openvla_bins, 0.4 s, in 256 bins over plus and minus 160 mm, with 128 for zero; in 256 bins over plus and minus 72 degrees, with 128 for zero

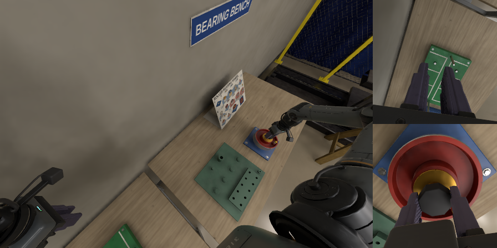R 576 80 853, 0 51 86, 97 -20 12, 42. L -310 245 331, 0 51 86, 86 44 -27, 21. Base. Head -34 59. Camera 1762, 0 -51 -86

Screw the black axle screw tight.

128 128 128 128 128 128 190 128 128 128 128 128 128 56 128 128 128 128 128
